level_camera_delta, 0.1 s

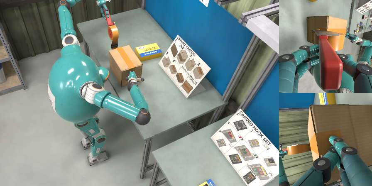R 27 1390 1312, -2 34 94, 0 94 -34, 0, tips 0 25 141, 12 15 156, -12 16 157. L -183 1221 1732, 40 65 -64, 30 -76 -58, 16, tips 0 16 144, 12 -17 146, -12 -17 146. Base. Camera 1571, 5 78 62, 100 -6 0

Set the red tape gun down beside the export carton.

R500500499t500514490i500494499m500495499 L508471485514500507485t500466477i500522492m500525490 B500500500
